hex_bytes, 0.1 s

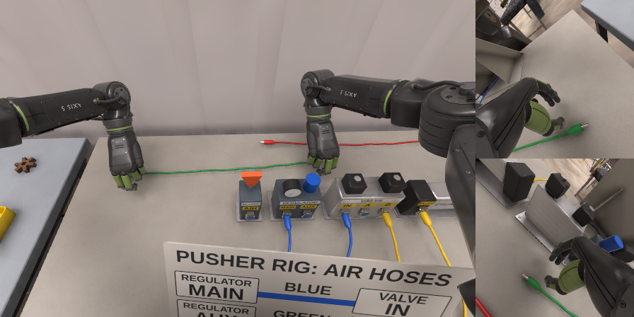R 234 544 399, 0 100 4, 24 4 -97, 30, tips 15 24 124, 24 69 125, 6 69 125, -10 40 67, -21 39 60. L -294 548 350, -3 100 4, -20 -4 98, 29, tips 15 -25 124, 24 -69 125, 6 -69 125, -10 -40 66, -21 -39 59. Base. Camera 598, 0 80 61, 100 0 0

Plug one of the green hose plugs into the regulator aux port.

81780B8077F37F5838B118008008008008008008008008008008008008008008008187F68048167F279EB07800800800800800800800800800800800800800800800800800800
